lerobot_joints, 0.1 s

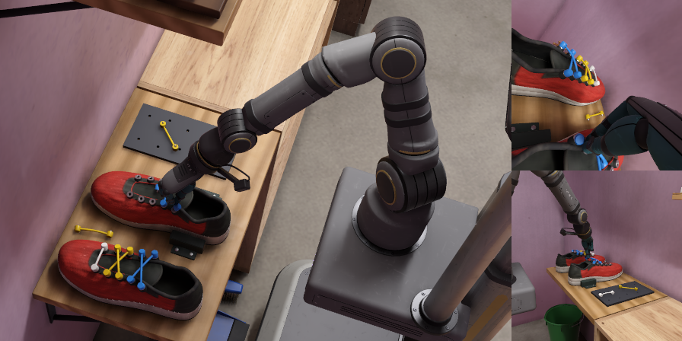R joints 48 23 61 126 -22 8 -16, 464 108 110, 6 -7 -100, 77 63 1, 0, tips 12 35 106, 14 46 106, 6 37 54. Torso joints 457. Base. Camera 217 901 1515, 7 -54 -84, -95 -30 11
{"j1.pos": 48.2, "j2.pos": 23.0, "j3.pos": 60.5, "j4.pos": 126.0, "j5.pos": -22.3, "j6.pos": 8.2, "j7.pos": -15.9, "grip.pos": 0, "thumb_x.pos": 12.5, "thumb_y.pos": 34.6, "thumb_z.pos": 105.8, "index_x.pos": 13.5, "index_y.pos": 45.7, "index_z.pos": 106.1, "middle_x.pos": 5.7, "middle_y.pos": 37.2, "middle_z.pos": 54.5, "t1.pos": 457.5, "forward.pos": 0.0, "left.pos": 0.0, "turn_left.pos": 0.0}

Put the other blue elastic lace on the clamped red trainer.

{"j1.pos": 46.3, "j2.pos": 23.0, "j3.pos": 59.2, "j4.pos": 125.3, "j5.pos": -22.4, "j6.pos": 8.4, "j7.pos": -15.3, "grip.pos": 0, "thumb_x.pos": 13.5, "thumb_y.pos": 47.0, "thumb_z.pos": 101.8, "index_x.pos": 15.5, "index_y.pos": 33.7, "index_z.pos": 102.4, "middle_x.pos": 5.6, "middle_y.pos": 37.3, "middle_z.pos": 55.1, "t1.pos": 457.5, "forward.pos": 0.1, "left.pos": -0.1, "turn_left.pos": 0.0}
